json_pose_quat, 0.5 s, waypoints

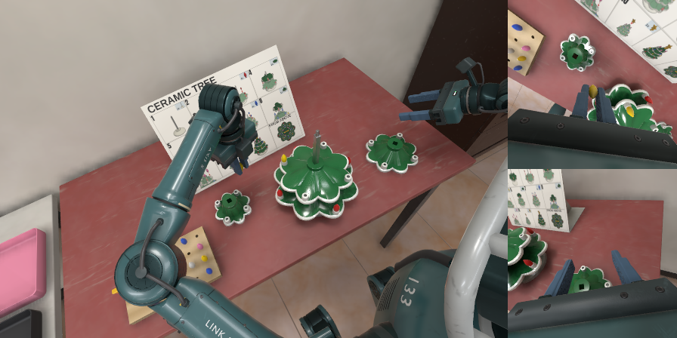R 470 -311 949, 74 42 -53, 49 -87 0, 65. L 514 169 981, -1 0 -100, 41 -91 -1, 14. Base. Camera 128 231 1518, 56 -13 -82, -43 -89 -15
{"right": {"position": [0.470, -0.311, 0.949], "rotation": [0.125, -0.846, -0.221, -0.470], "gripper": 0.065}, "left": {"position": [0.514, 0.169, 0.981], "rotation": [0.002, -0.978, -0.209, 0.003], "gripper": 0.014}, "base": [0.000, 0.000, 0.000]}

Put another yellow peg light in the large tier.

{"right": {"position": [0.470, -0.312, 0.949]}, "left": {"position": [0.547, -0.007, 0.990], "rotation": [0.001, -0.997, 0.083, -0.001], "gripper": 0.009}}
